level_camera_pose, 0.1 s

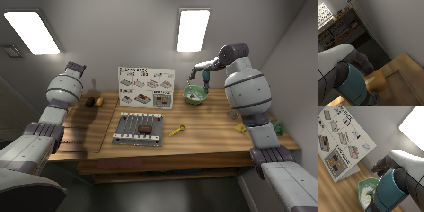R 239 445 599, 0 100 0, -43 0 90, 119, tips 21 -14 152, 30 130 154, 6 130 155. L -633 619 698, 0 100 0, 100 0 -2, 40, tips 21 -29 153, 34 -90 154, 9 -90 155. Base. Camera 726, 0 73 68, 100 0 0
R560611400500600500457500590119t500500500i500500500m500500500 L342655424500600500600500498040t500500500i500500500m500500500 B500500500

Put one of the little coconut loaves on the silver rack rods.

L342653424500600500600500498025t501493498i500504499m500504499
